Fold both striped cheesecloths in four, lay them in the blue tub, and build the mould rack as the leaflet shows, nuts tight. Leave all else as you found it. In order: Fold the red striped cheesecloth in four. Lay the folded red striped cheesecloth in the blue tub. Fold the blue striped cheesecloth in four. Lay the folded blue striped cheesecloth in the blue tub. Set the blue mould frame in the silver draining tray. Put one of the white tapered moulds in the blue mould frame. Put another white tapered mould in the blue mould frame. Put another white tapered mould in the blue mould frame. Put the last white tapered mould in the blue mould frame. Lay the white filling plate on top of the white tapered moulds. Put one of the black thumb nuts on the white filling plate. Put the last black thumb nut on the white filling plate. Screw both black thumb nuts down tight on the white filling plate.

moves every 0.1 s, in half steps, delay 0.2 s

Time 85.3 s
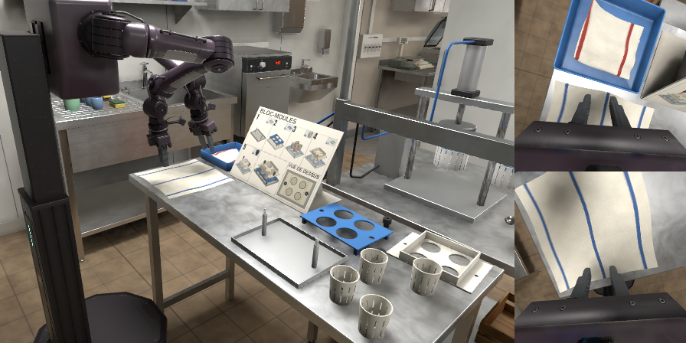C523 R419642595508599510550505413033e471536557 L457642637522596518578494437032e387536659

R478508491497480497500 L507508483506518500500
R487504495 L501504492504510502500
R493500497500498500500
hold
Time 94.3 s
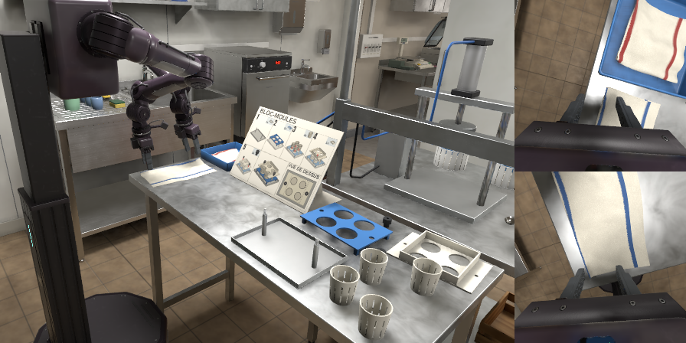C523 R402650607507599508543504410055e457552570 L438650653519597517580494441055e371539671

R534484471499534508500 L482484497487466501500
R533484473499534508500 L482484497488466502500
R532486474501534507500 L484486496488466502500
R531488476501536507500e529488451 L486488492488466502500
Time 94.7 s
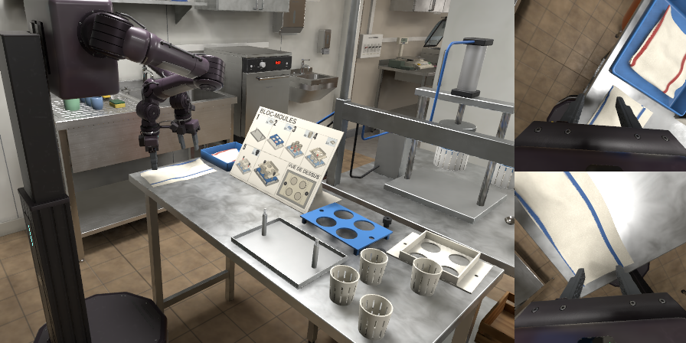C523 R410647601503600507518506402055e465551559 L434647653514598512593491465055e367539674

R532490481501536509500 L485490489488466502500
R532492490501534509500 L484492487487466501500
R532494496501534507500 L482492486487464501500
R531496504500534506500 L480494481488464502500e488506504
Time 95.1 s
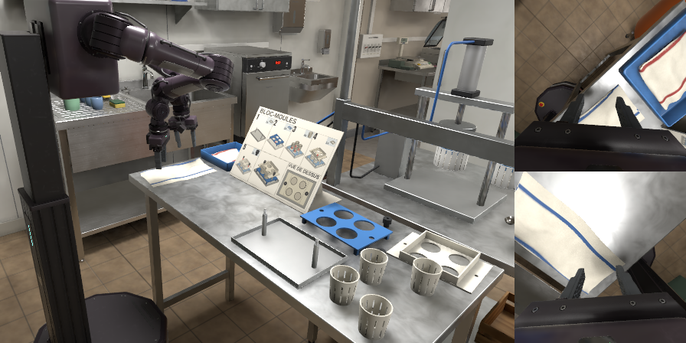C523 R417644597499600507490507401055e472549548 L431644652511599506599490491055e364541675

R531498509499534508500 L478498474488466502500e490506502
R531504513501536509500 L477502467488466502500
R529506519501536507500 L477504462487466501500
R529508525501534507500 L477508460487466499500
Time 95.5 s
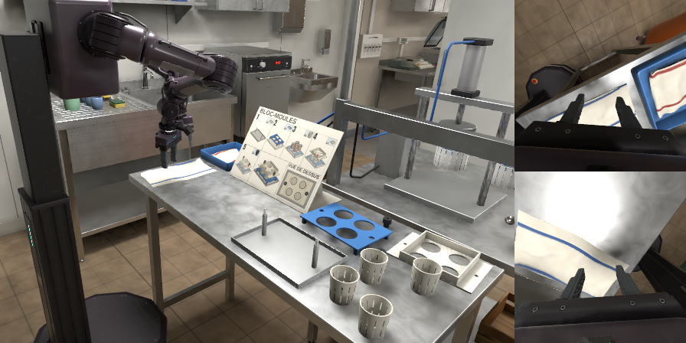C523 R424643597495600508464506407055e475548540 L427644648509600499598491519055e360542676

R529508529501534507500 L479510457488466502500
R528510531501534509500 L478510454488466502500
R526512530501534507500 L479510457488468502500
R522510524502528505500 L482510465489472500500
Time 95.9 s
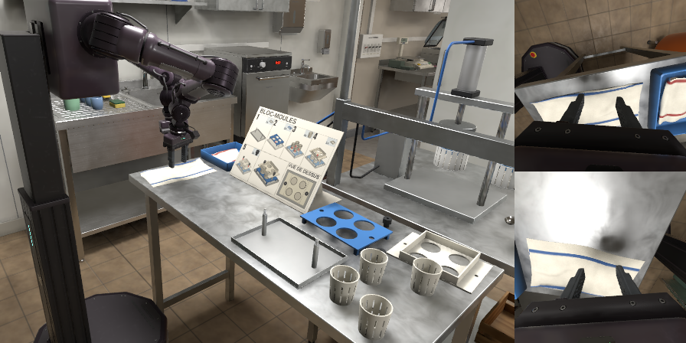C523 R431645603491599511440503420055e475550537 L422645639510599492589495545055e356546676

R517506518500520504500 L488506471492480499500
R508502508499510502500 L492502484496490500500
hold
hold
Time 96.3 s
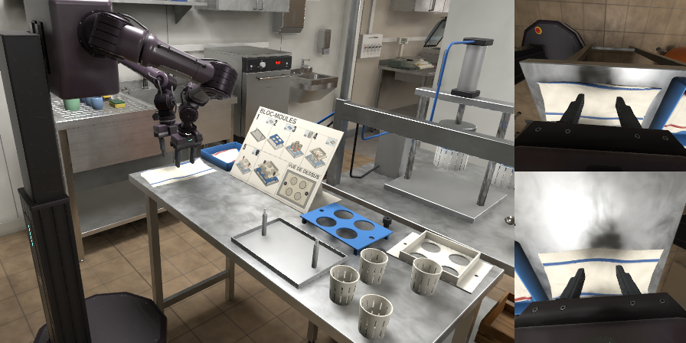C523 R436648609489598513425500434055e474552537 L419648631511598487578499563055e352551676

R499520497502502501500 L503518493
R500540496502504501500e494512504 L506538490
R499548493e491516507 L505546489502502501500
R500544496 L504542491
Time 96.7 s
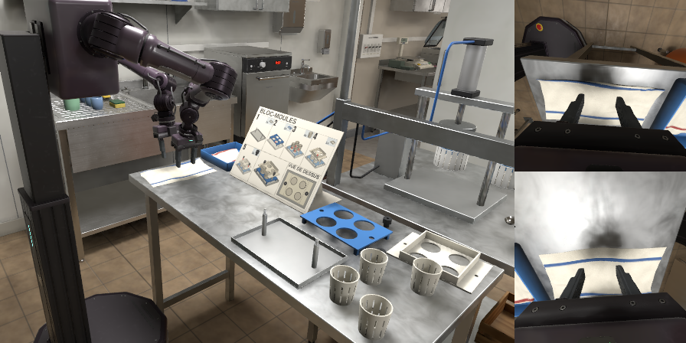C523 R437649609489598514423500436055e473553537 L419649631511598486577500564055e352552675

R497538497500502500500 L500536494
R499528497 L499528497
R498514499 L496516498
hold
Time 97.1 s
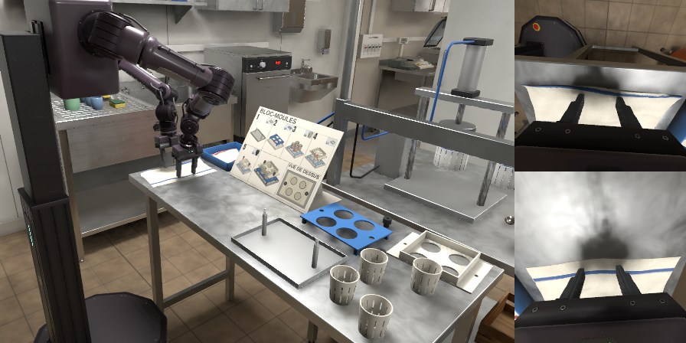C523 R437659608489598514422500437055e471557538 L420659629511599487577500564055e355556672

R499504497
hold
hold
L498502499
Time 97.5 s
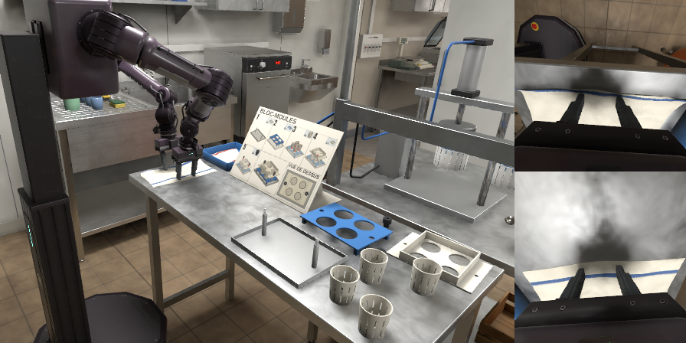C523 R437661608489598514422500437055e471558538 L420661629511599487577500563055e356557672

R499504497500500500496 L498502499500500500496
L499502497
R498502499500500500492 L501502498500500500491
R499504497
R500504496500500500496 L497502501500500500490
R497504497
R496502498500500500495 L498502499500500500497
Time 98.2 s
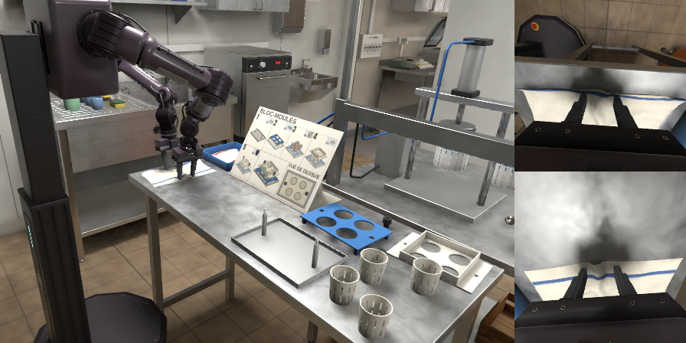C523 R437661609489598514422500437047e471558538 L420661629511599487577500563046e356557672

R499502497
R500504496500500500496 L496502500500500500495
R499504497 L498502499
R496502498498500499496 L499502497500500500496
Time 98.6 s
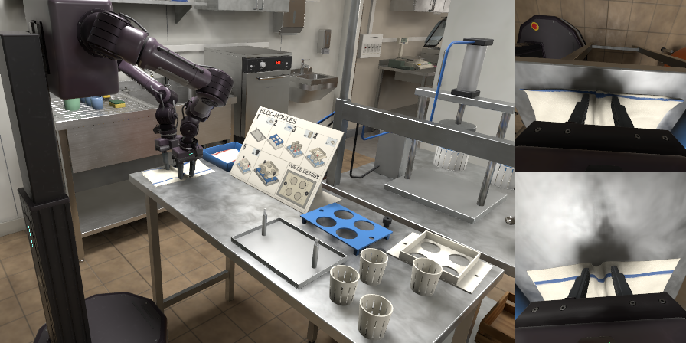C523 R437661609489598514422500437038e471558538 L420661629511599487577500563038e356557672

R499504497 L498502499
R500504496500500500496 L497502501500500500496
R499504497 L498502499
R496504498500500500496 L499502497500500500496
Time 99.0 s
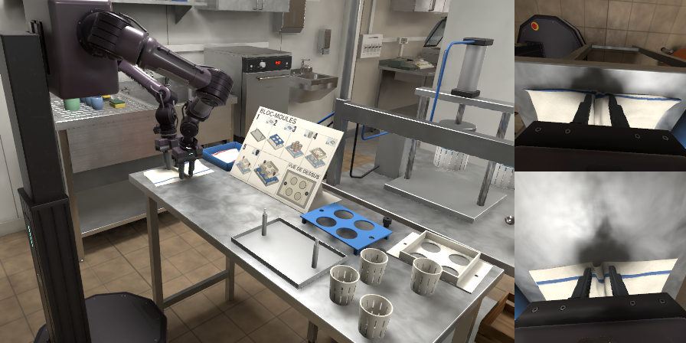C523 R437661609489598514422500437030e471558538 L420661629511599487577500563030e356557672

R497504497 L498502499
R498504495500500500495 L497502501500500500495
R497504497
R498504499500500500496 L498502499500500500496
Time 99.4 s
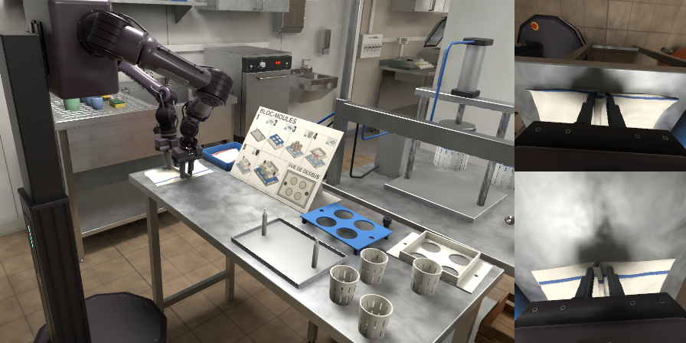C523 R437661609489598514422500437022e471558538 L420661629511598487577500563022e356557672

R499504497
R500504496500500500493 L497502501500500500493
R499504497500500500493 L498502499500500500493
R497502497
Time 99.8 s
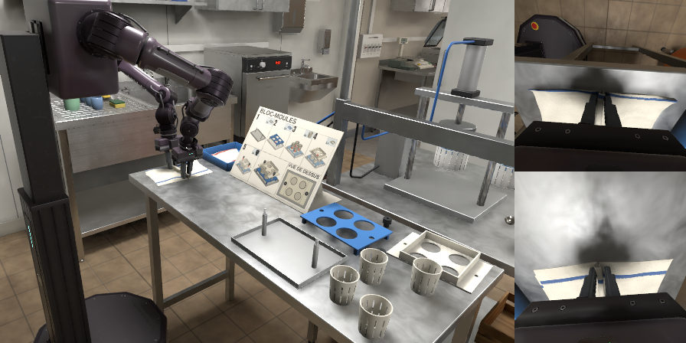C523 R437661609489598514422500437013e471558538 L420661629511598487577500563013e356557672

L498500499
R500500496 L496498500
hold
hold
hold
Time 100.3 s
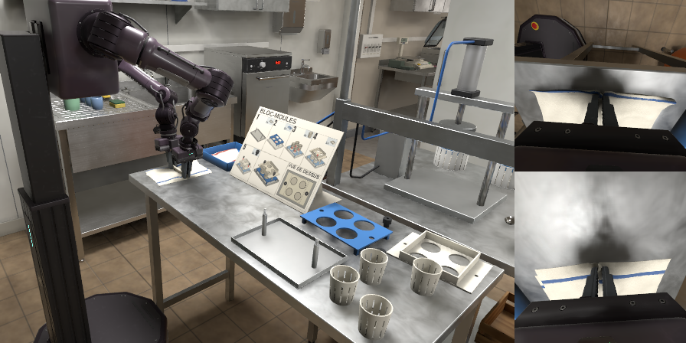C523 R437661608489598514422500437007e471558538 L420661629511598486577500563006e355557672

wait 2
R499498497500500500517
hold
R499498497
R498498495
R496498494
R493498495
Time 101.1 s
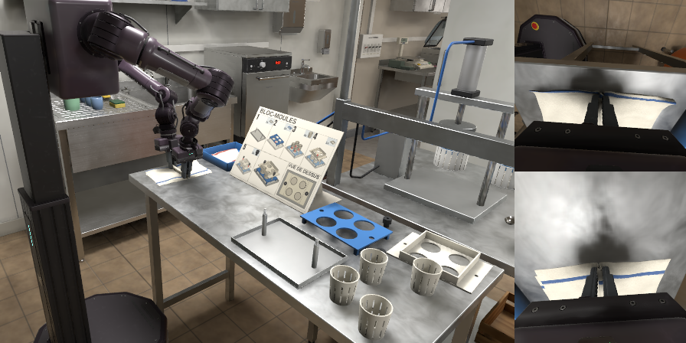C523 R437661608489598514422500437016e471558537 L420661629511598486577500563006e355557672

R494502498
R496506498
hold
R498504499500500500495
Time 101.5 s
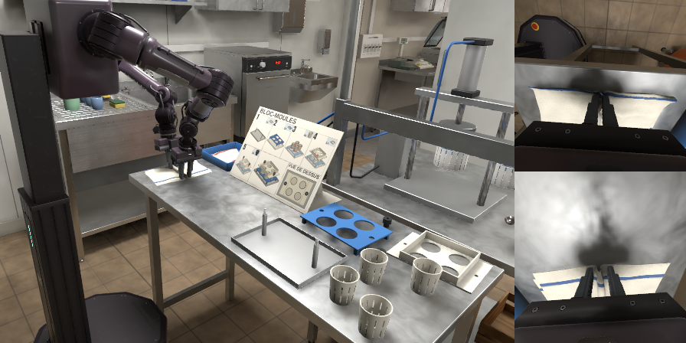C523 R436661607489598514422500437024e471558537 L420661629511598487577500563006e355557672

hold
R496504500500500500490
R496504498
R500504496500500500493
R499504497500500500493
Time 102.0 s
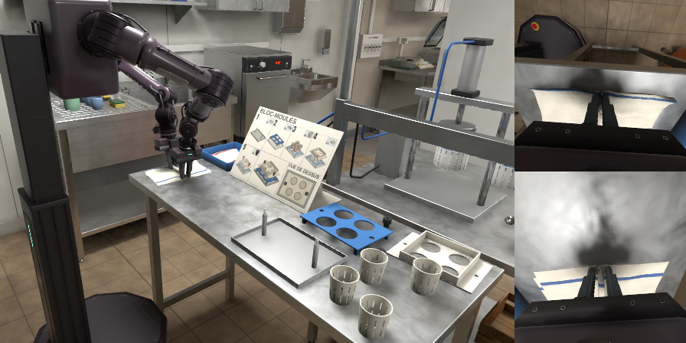C523 R436661608489598514422500437014e471558537 L420661629511598487577500563006e355557672

R498504499500500500495
R499502497
R500500496
hold
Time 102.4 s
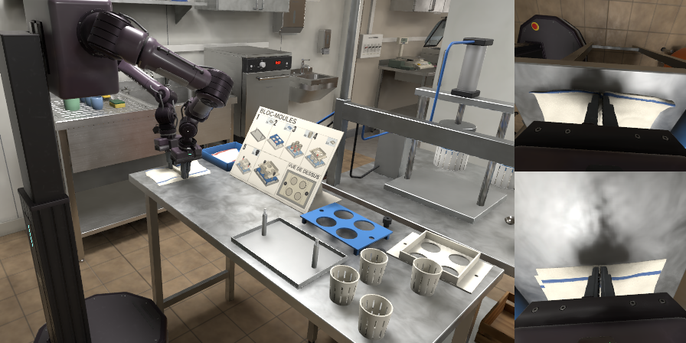C523 R436661608489598514422500437003e471558537 L420661629511598487577500563006e355557672

hold
hold
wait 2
R499480497 L498480499e507486505
R499458497 L498460499
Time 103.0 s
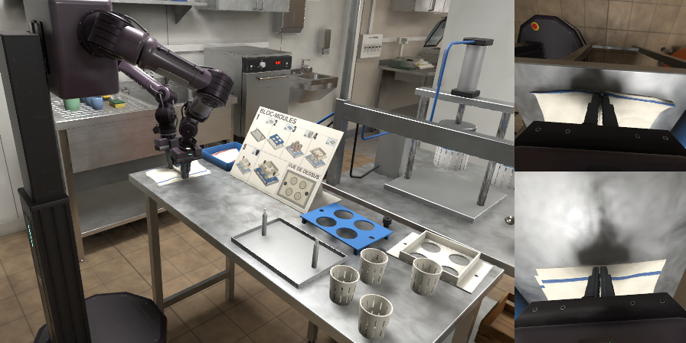C523 R436661607488598514422500437003e471558537 L420661629511598487577500563006e355557672

R500438500 L499438497
R498424499e516462502 L499422497
R497414501498498499500 L501414498
R497414501 L498416499
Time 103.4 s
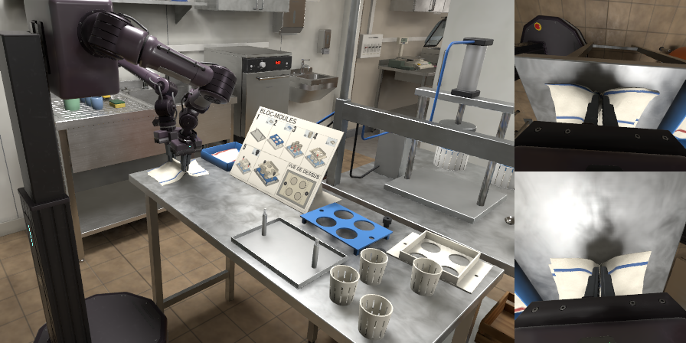C523 R436650607489598514422500437003e473555535 L420650629511598487577500563006e354553674

R497414501 L496414498
R498414499 L496414498
R499416497e510454506 L497416497e509452510
R499422497498500499500e511438509 L499422497502500501500e515438511
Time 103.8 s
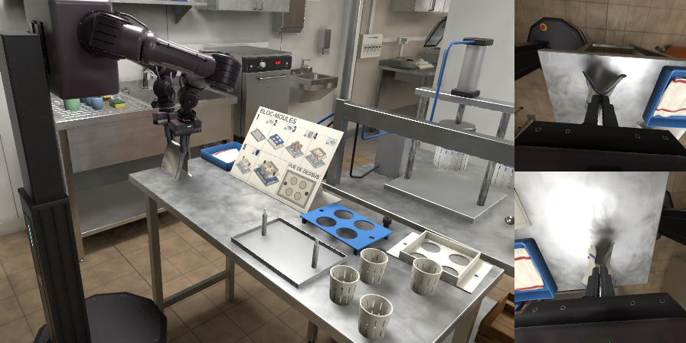C523 R436631608489598514423500437003e476546535 L420631629511598487577500564006e353546678

R499440497e509440510 L499440497e513450505
R498460499e505452509 L499460497e507466503
R498478499e502474505 L498478499e506480500
Re502490501
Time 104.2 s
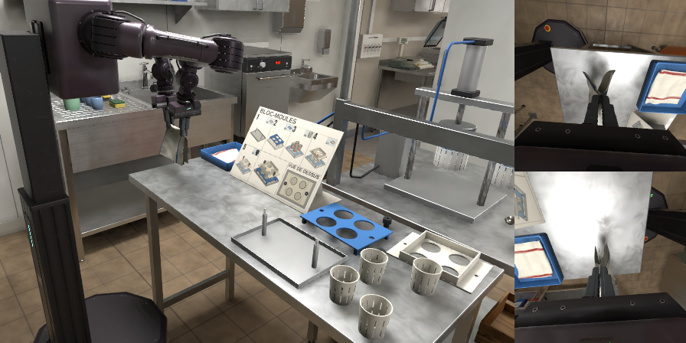C523 R436616607489599513423500437003e479534536 L420616628511599487577499563006e354534680

hold
hold
hold
hold
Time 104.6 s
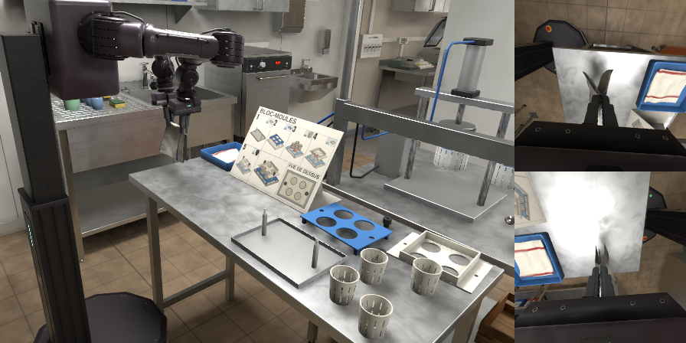C523 R436615607489599513423500437003e479531537 L420615629511599487577500564006e354532680

R496500498
hold
hold
R498498499
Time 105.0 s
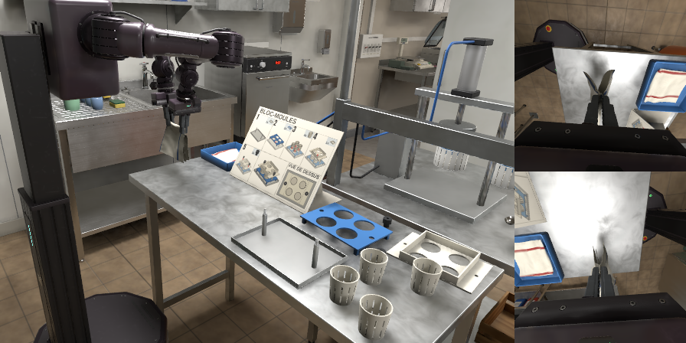C523 R436615607489599513423500437003e479531537 L420615629511599487577499563006e354532680

hold
hold
hold
hold
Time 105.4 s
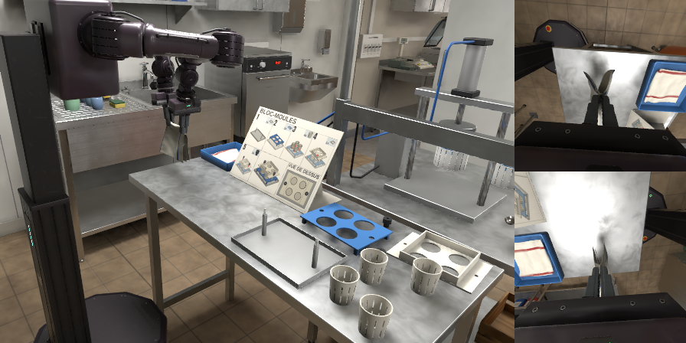C523 R436615607489599513423500437003e479531537 L420615629511599487577500563006e354532680

hold
hold
hold
hold
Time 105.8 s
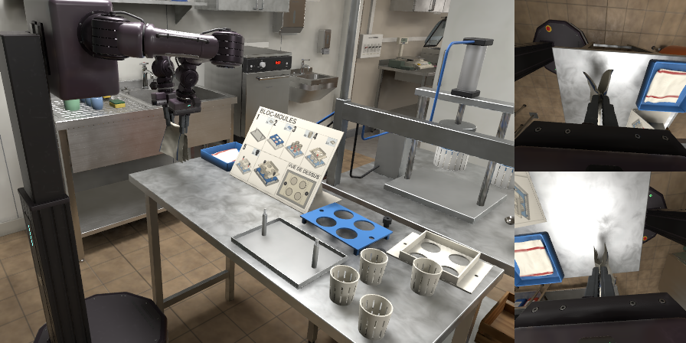C523 R436615608489599513423500437003e479531537 L420615629511599487577500563006e354532680

hold
R514498512502502496500 L516500513502502496500
R534498527504502491500 L540500529503504493500
R555498544507504488500 L563498548505506487500
R569500559509506484500 L577498560507506483500e512492496
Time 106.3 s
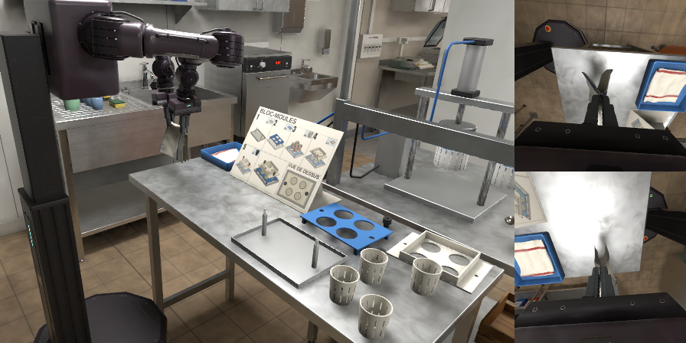C523 R437615609490599513422501437003e479530537 L421615630512598488578498563006e354532680

R577498564509506482500 L583498567508506482500e515492495
R577496564508506482500 L584496569508506480500e518494494
R579496565509508482500 L584496569510506480500
R579496565510508480500 L585496567510508480500
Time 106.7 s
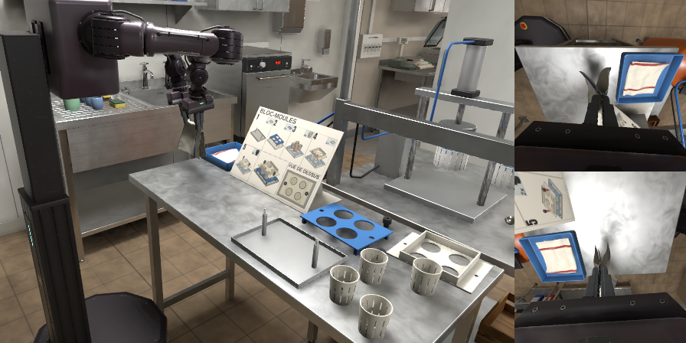C523 R452615621501598519421513440003e478529542 L438615642522597491580487559006e357531679

R580496563510506480500 L585498566508508480500
R580496563510506480500e486492540 L587498566508506482500
R582496564510508480500 L587498566508506482500e538504481
R580496563510508480500 L585498566508506480500e541504478
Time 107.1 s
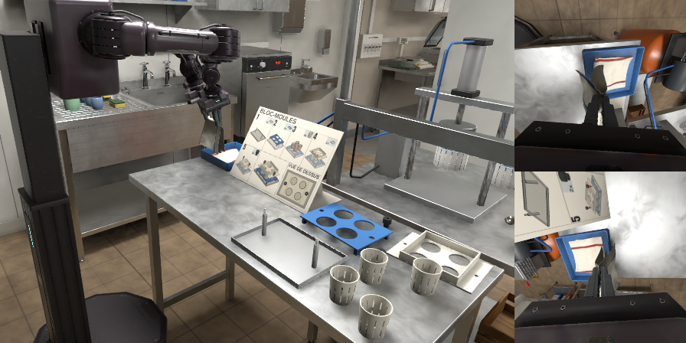C523 R470614636516596525421527446003e476528549 L457614658536593496580472553006e362531678

R573500558507506483500 L578502563507506483500
R566506555506506485500 L568508556505506487490
R562508554505506487500 L566510555505506487500
R558514548505506489500 L561518551505504489500
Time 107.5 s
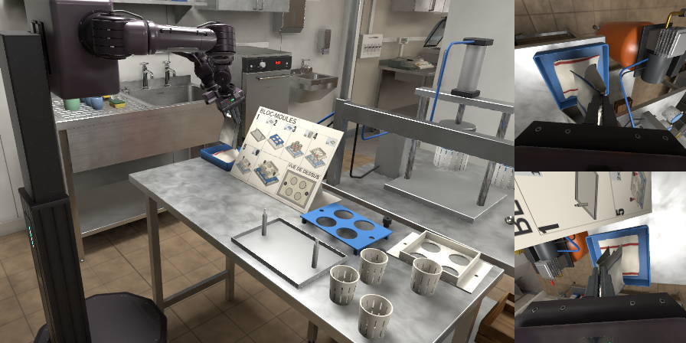C523 R487614650529591529422540452003e471527559 L476615673547588498578460548006e370532673

R540530534503504493500 L539534531503502493500
R521548517502502494500 L515550511502502494500
R505554504 L497562497
R493558495 L489564491
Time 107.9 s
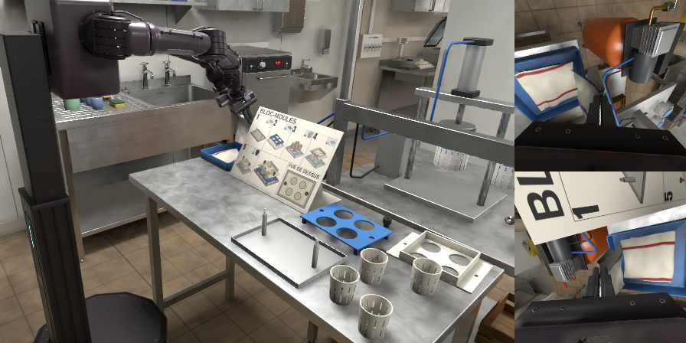C523 R500619661537588530424547456003e464532569 L489620684553585499577453544002e382537664

R485558485502498501500 L476560479499496502500
R477556477500496504500 L465552470498492506500
R469550470497492507500 L457546463499490508500
R461544464496488509500 L450542458498490510500
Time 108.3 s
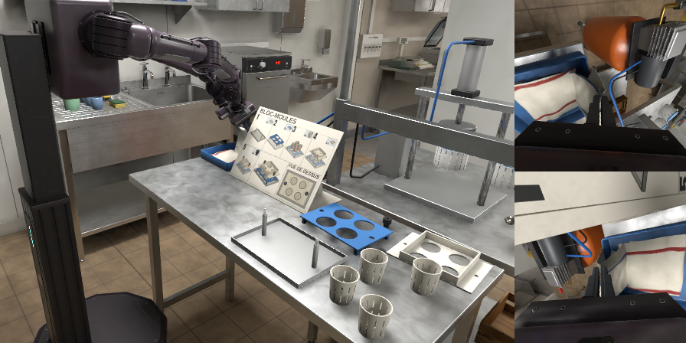C523 R500632661538587531424548456003e461540571 L487634683554584499576452544002e383545661

R456542460496488509500 L448540457496488509500e484514508
R456540460498488510500 L450538460495488511500
R456542460497488512500 L451538460495490511500
R458542461495488511500e504512484 L451538460496490509500
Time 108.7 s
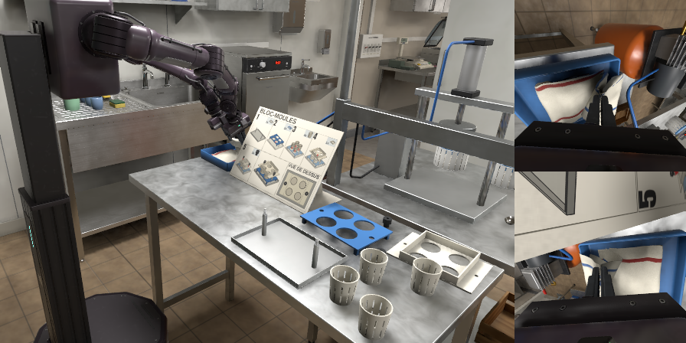C523 R492642654530590531425543449003e464544566 L478644675548588501575458551002e377549665

R462534467496488509500e503510493 L455534462497490507500
R465528470497490507500e502510490 L461526469497490507500
R469524474499492508500 L467522471499492508500
R477518477500494506517 L475516477500494506517
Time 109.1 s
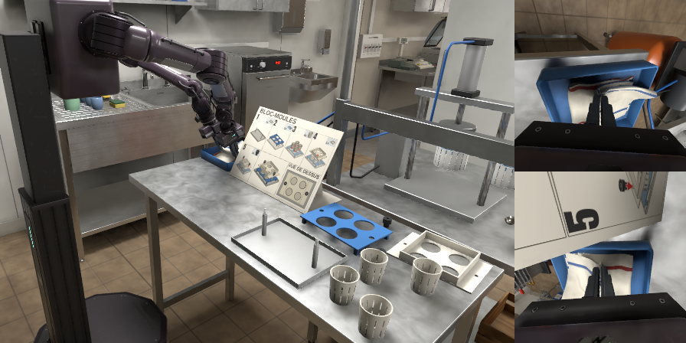C523 R484651646520593531427535441003e466546561 L468652666541591503573465558002e372552666

R486510486 L485510485
R493502495499500502500 L493500495499500502500
hold
hold
